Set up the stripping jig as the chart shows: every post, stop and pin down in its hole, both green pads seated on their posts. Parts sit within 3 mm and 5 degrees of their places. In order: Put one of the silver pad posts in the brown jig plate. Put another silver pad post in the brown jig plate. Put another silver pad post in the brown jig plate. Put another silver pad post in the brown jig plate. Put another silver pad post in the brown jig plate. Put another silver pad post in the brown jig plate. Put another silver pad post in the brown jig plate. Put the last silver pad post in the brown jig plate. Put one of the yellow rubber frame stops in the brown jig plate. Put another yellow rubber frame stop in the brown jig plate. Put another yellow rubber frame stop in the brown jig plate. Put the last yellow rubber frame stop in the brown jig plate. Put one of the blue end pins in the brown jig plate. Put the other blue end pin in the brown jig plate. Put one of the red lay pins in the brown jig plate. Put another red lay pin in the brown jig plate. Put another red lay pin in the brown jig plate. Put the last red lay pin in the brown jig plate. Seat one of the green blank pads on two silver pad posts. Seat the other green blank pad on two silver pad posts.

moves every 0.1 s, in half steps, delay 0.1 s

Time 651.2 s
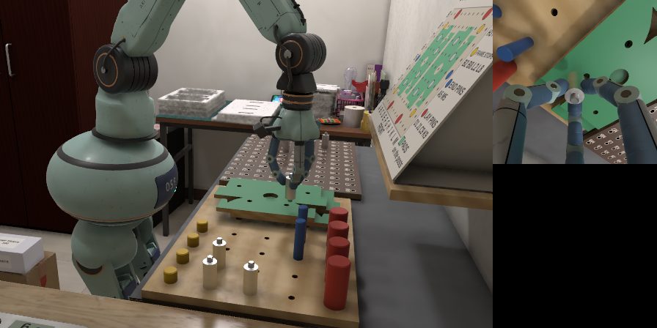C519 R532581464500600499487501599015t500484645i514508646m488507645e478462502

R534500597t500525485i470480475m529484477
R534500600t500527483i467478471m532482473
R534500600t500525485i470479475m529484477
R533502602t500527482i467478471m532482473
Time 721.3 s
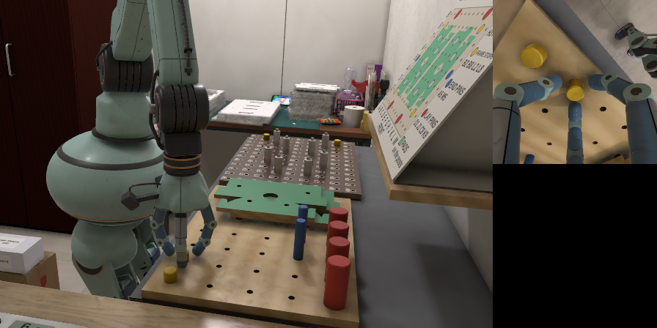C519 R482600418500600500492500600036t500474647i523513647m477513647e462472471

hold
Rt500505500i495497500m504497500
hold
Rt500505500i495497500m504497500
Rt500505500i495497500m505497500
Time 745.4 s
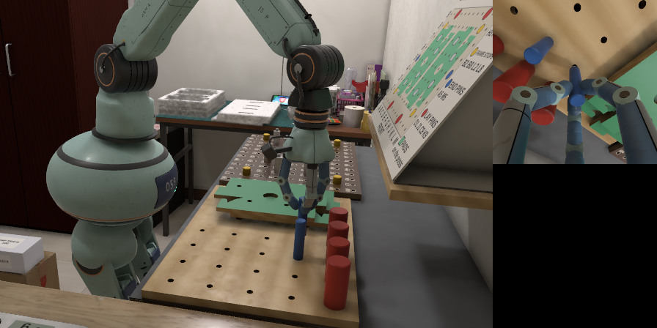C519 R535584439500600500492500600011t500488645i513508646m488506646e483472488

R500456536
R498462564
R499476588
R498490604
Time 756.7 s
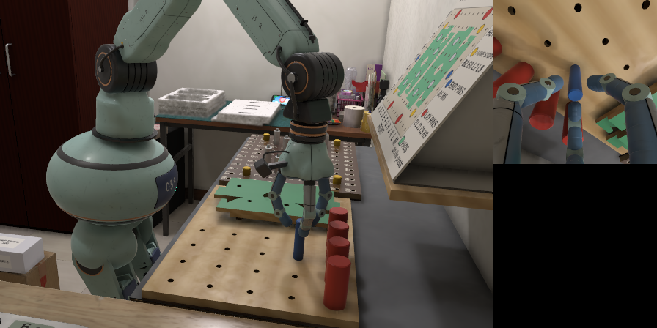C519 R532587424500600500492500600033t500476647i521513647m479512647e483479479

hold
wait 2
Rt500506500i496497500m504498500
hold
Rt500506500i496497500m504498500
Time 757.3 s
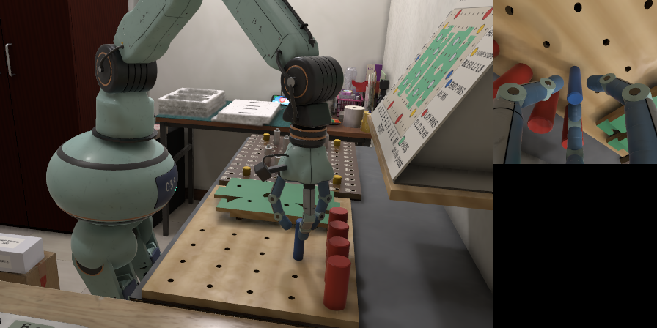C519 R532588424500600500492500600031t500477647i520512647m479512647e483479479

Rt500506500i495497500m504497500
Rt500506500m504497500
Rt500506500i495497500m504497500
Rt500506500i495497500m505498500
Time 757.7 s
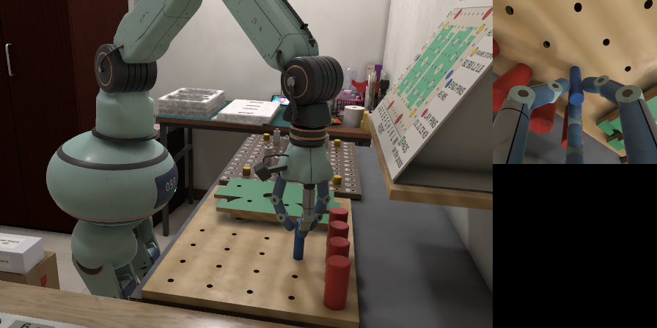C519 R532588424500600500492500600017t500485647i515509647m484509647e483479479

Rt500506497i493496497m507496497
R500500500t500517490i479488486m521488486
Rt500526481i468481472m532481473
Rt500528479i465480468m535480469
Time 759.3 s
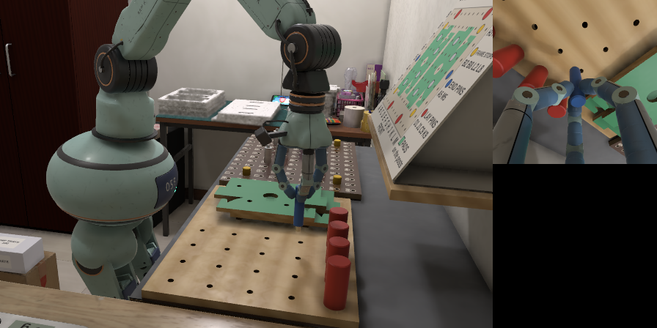C519 R532576436501600500492500600010t500490645i513507646m487507646e479469488

R503492610
R504498609
R504500609
R505498611
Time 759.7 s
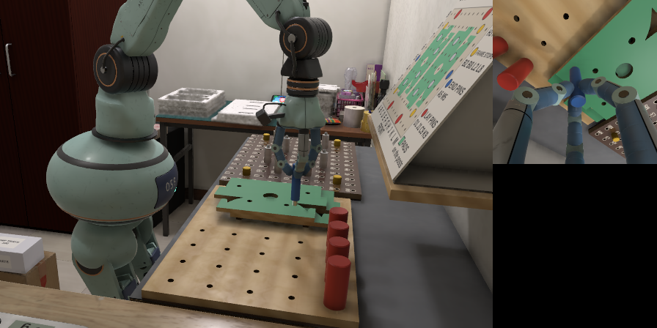C519 R533574459501600499492501600010t500490645i513507646m487507646e476460502

R504496609i465482469m534481470
R503498608
R503500610
R504504606
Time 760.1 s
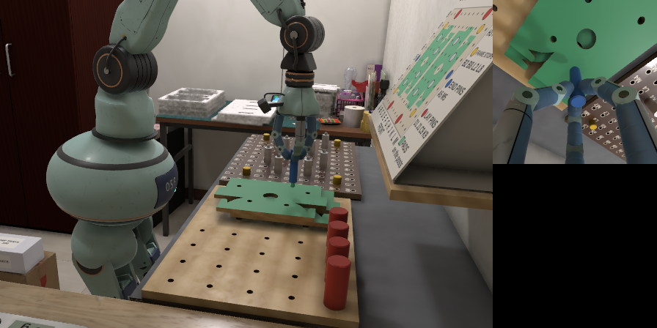C519 R534574484500600499492501600010t500490645i512507646m487507646e473455513

R504510602
R503516589
R504520573
R506526557
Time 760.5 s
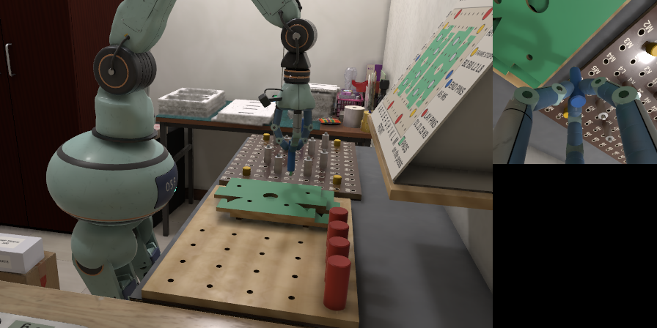C519 R535576506500600499492501600010t500490645i512507646m487507646e473454521

R505530539
R503530521
R501524510t500519486i472485475m529486476
R501516503t500518487
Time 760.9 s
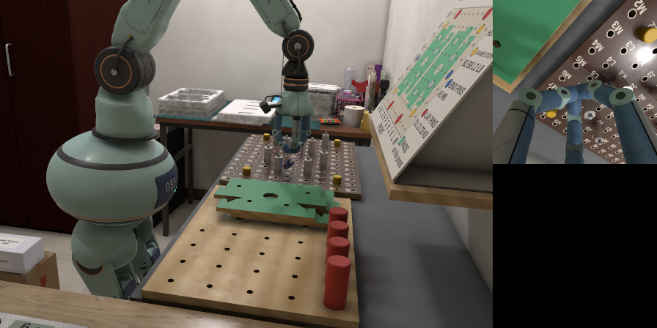C519 R536582515500600500492500600000t500498641i506505643m493504642e477456524

Rt500494506i503500504m498502504
Ri502500504
Rt500497504m500501503
Rt500502501i496498500m504499500
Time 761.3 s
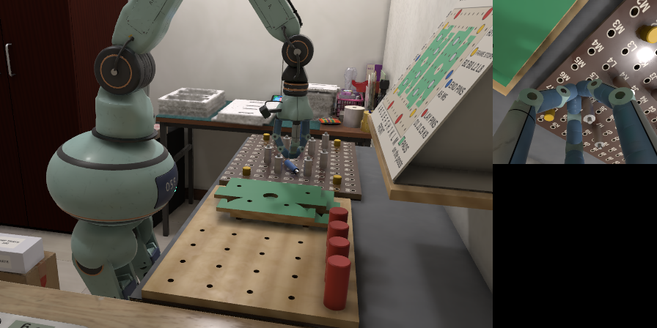C519 R536584515500600500492500600002t500494645i509505646m490505646e478456524

Rt500503500i495497500m504498500
Ri495497500m505497500
Rt500506497i492495495m507496496
Rt500518489i478487483m521487484
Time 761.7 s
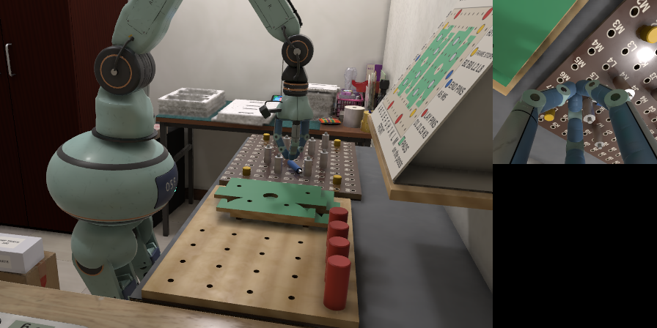C519 R536584515500600500492500600000t500494647i508504648m492505648e478456524

Rt500527481i468481470m531482471
R500490500t500522485i473484476m526485477
R500474500t500504494i490494490m509494491
R502458516496502499500t500486500i510505499m490505500
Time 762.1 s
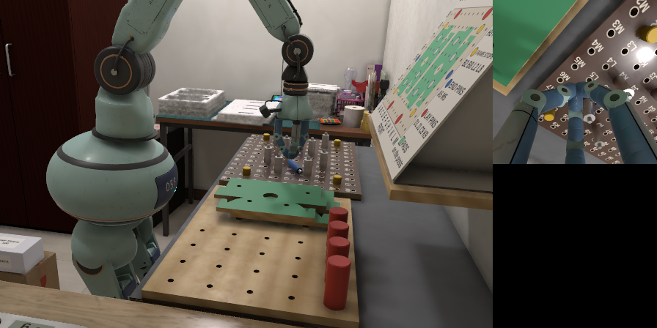C519 R536583515500600500492500600000t500495646i505504647m495504646e477456524

R503450538490502501500t500483500i516509500m484508501
R506460557480504501500t500484502
R510478567470506502500t500491501
R512492568466506501500
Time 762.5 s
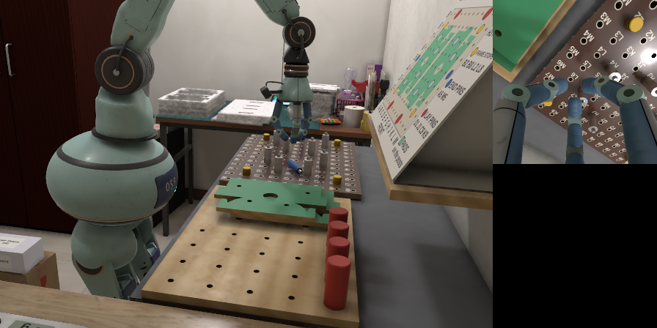C519 R536574522500600492494508599025t500479646i518510646m483510646e472453529

R512498565463506502500
R510502560464508500500
R507504558462508499500
R507512555462506499500
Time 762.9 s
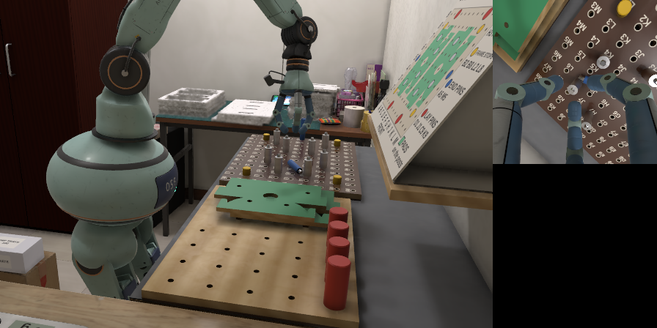C519 R539573536498594465498535594033t500476647i522513646m479512647e477456540

R506522552464506500500
R507534550464506500500
R507542548464506500500
R506552538466506501500
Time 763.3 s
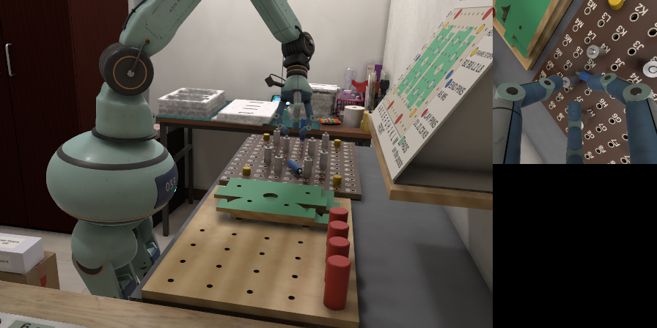C519 R540576547496580440503560580033t500476646i522513646m479512647e487466555

R504560527468506501500
R503558517476504501500
R502548508486502500500
R498536503494502498500
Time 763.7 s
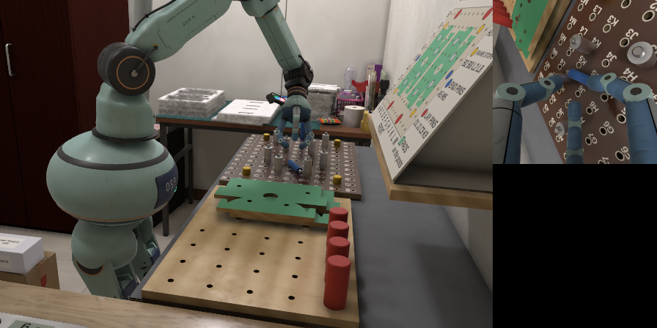C519 R541588553493564423505577563033t500476646i522513646m479512647e498483568

R498526499498500499500
R500514500
hold
R500500500
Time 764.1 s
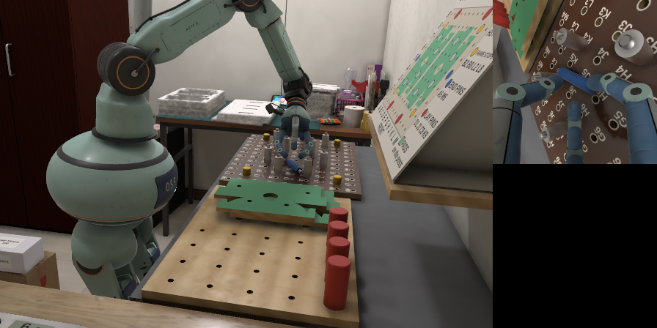C519 R541594553492561421506579561033t500476646i522513646m479512647e500489571

hold
hold
R501504496
R501510491
R499516487
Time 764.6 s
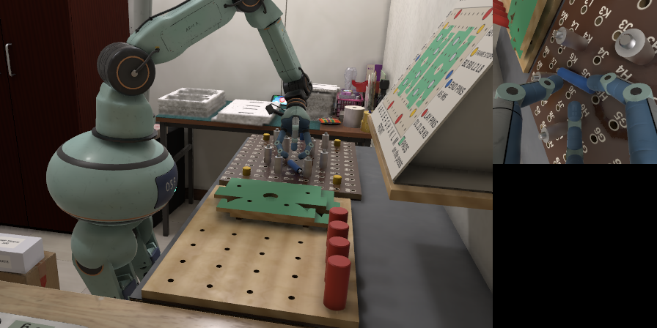C519 R541595553493561421506579561033t500476646i522513646m479512647e500489571

R498518484
R499518483
R499518483
R499514487
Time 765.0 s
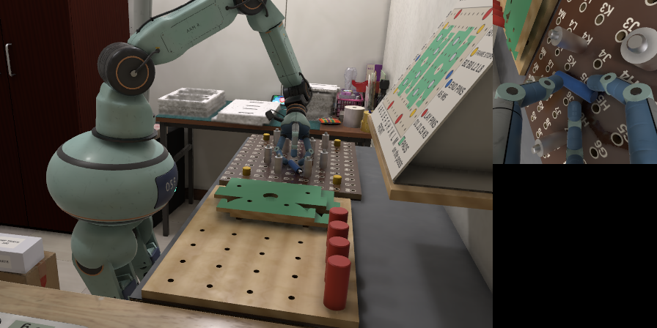C519 R541598549492561421506579561033t500476646i522513646m479512647e502490570

R499508490
R497506493i500501501
R498504496
Rm500503501
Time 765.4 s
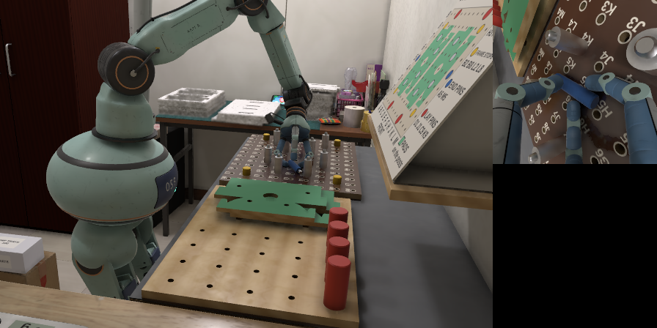C519 R541600547493562422506579561031t500476647i520510645m479510646e503491569

Ri501503502
Rt500501500i500503502m501503501
Rt500505500i496500501m504500501
Ri495499500m505499500
Rt500505500i495499500m505499500
Rt500505500i495499500m505499500
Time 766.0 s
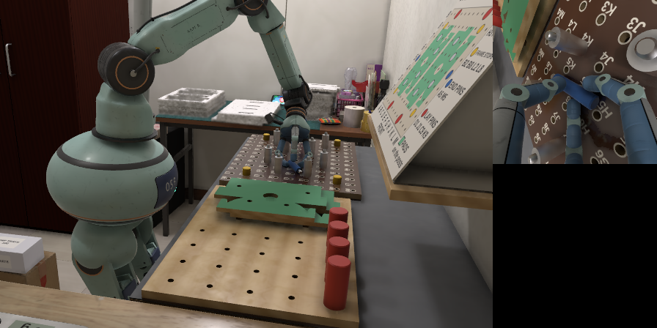C519 R541600547493562422506579561023t500480647i517509647m482509647e503491569

Rt500505500i498500500m501501500
Rt500505500i500501500
Rt500505500
Rt500505500
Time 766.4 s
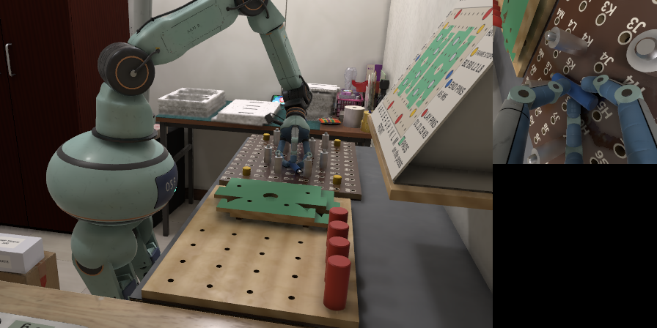C519 R541600547493561421506579561018t500486647i516508647m483508647e503491569

Rt500505500
Rt500501499i498500499m502501499
Rt500504497i492497497m508497497
Rt500508495i487494494m513494494
Rt500510495i485493493m515493493
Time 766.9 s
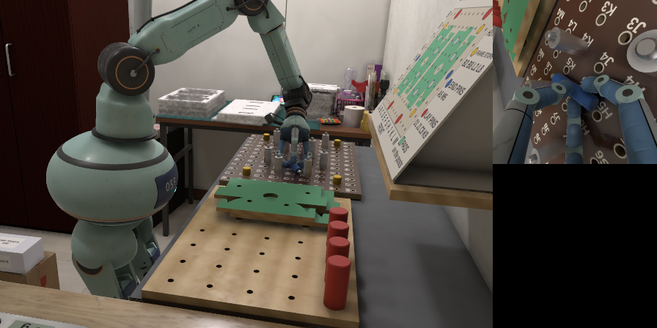C519 R541600547493561421506579561015t500489646i516508646m483508646e503491569

Ri487493493
Rt500508496
Ri488495494
Rm514493493
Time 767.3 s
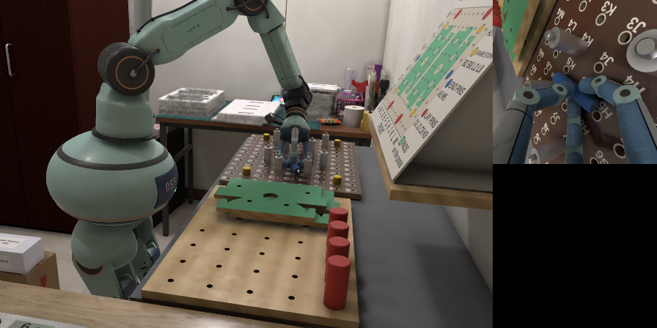C519 R541600547493561421506579561011t500491645i513505645m484508646e503491569

Ri489499495
hold
hold
Ri489500495m514492492
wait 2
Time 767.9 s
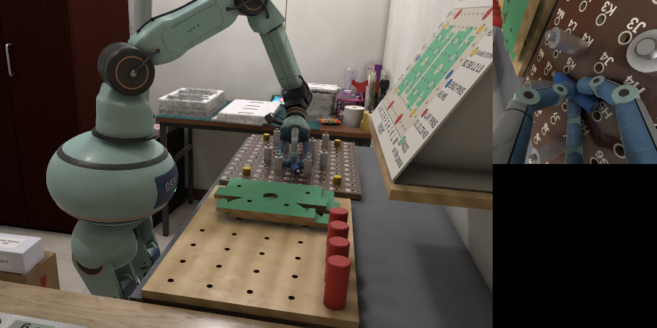C519 R541600547493561421506579561010t500491645i513504645m484508646e503491569

Rt500495500i496500500m503500501
Rt500496499i497500500m502500500
Rt500496499
Rt500497500
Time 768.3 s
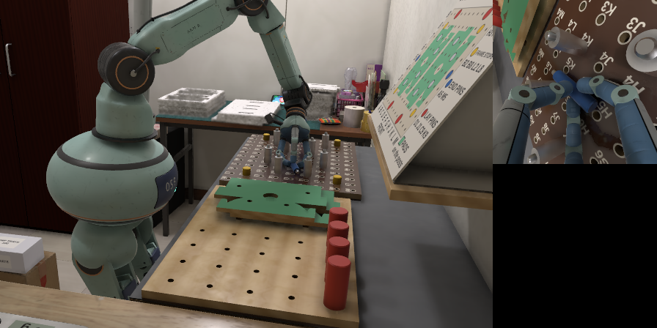C519 R541600547493561421506579561013t500488644i513504646m483507647e503491569

Rt500499501
Rt500501501
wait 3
R500494500
R500486500
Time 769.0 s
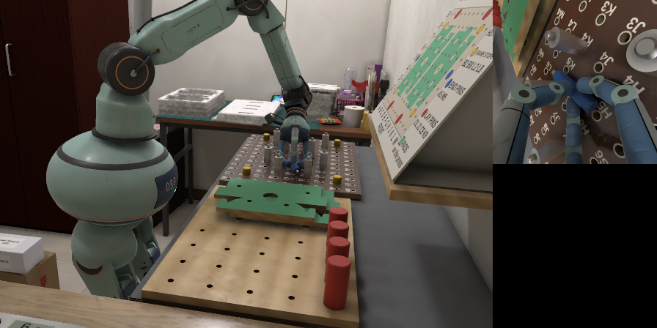C519 R541600547493561421506579561014t500488645i513504646m483508647e503491569

R500478500
R500470500
R502464501
R502464501
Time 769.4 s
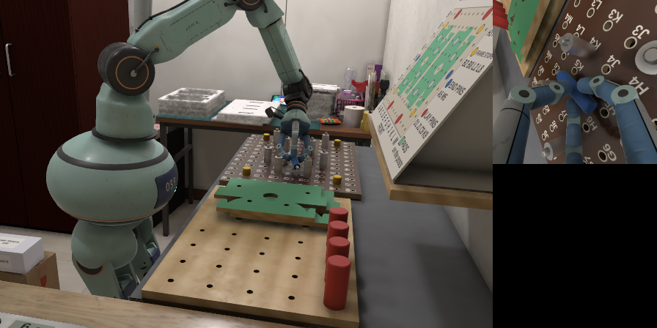C519 R541594547493562422506579561014t500488645i513504646m482508647e501488568

R500472500
R498482499
R500490500
hold
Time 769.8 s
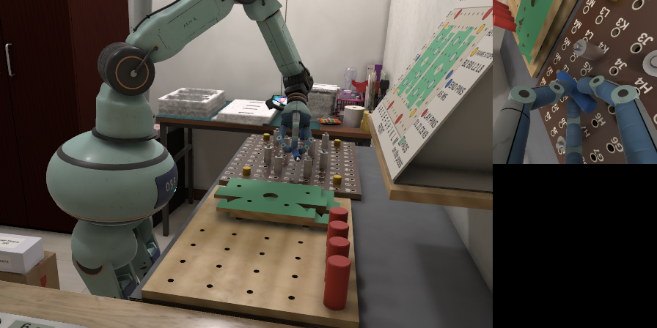C519 R541589547493562422506579561014t500488645i513504646m482508647e499484567

hold
hold
R500488500
R499476497502500501500
R498472484509500501500
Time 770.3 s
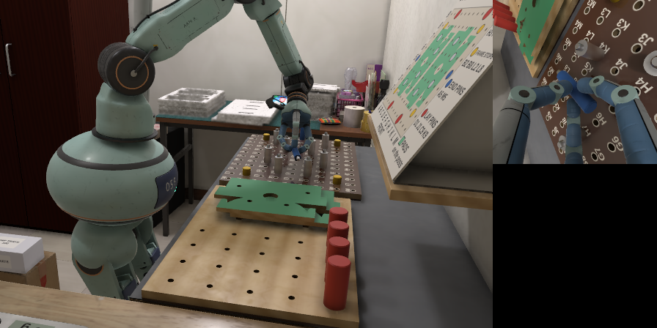C519 R541588547493561421506579561014t500488645i513504646m482508647e498483567

R497474469519500501500
R496480463529500503500
R496486466534500503500
R497490469537500503500
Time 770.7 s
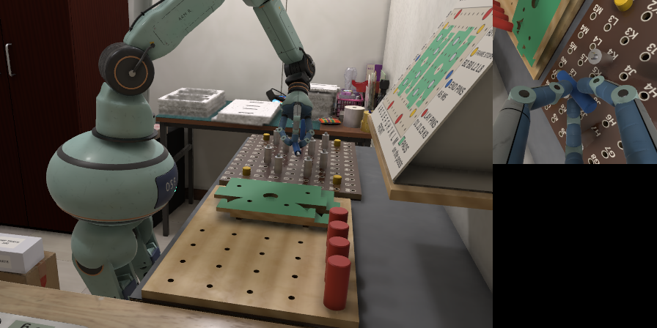C519 R540583542492571430505570571014t500488645i513504646m482508647e494474558

R496494471537500503500
R494494472537500503500
R496494473537500503500
R498496474537500503500
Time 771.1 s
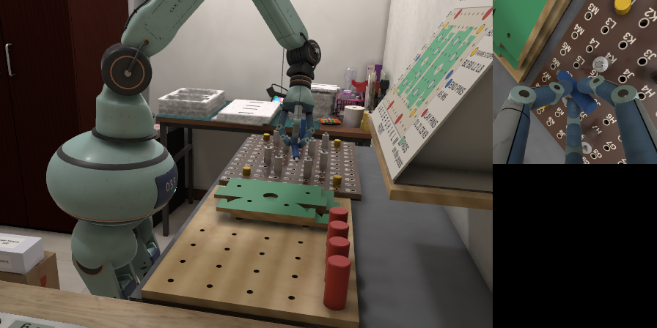C519 R539582536490587452503548588014t500488645i513504646m482508647e488465546

R498498474537500503500
R498496474538500504500
R496496473537500503500
R496498473537500503500
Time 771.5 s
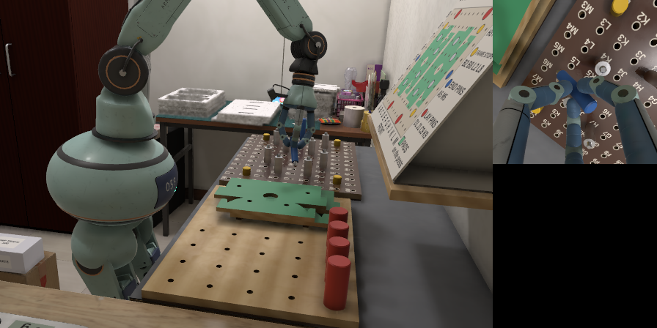C519 R538581532488597479503522598014t500488645i513504646m482508647e484460536

R496500473537500503500
R497500472538500504500
R498502470538500504500
R497504469537500503500
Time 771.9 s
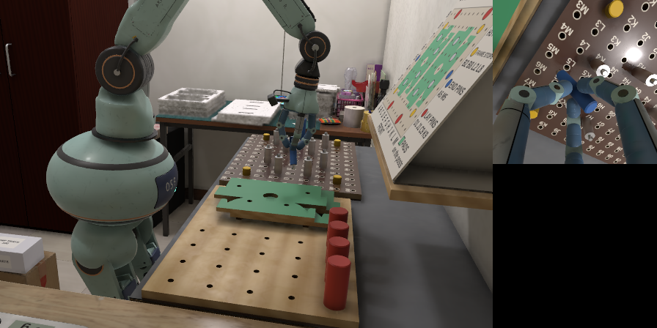C519 R537581526486599506503494600014t500488645i513504646m482508647e483459526

R497502469537500503500
R495502468537500503500
R496504466537500503500
R494508465531500504500
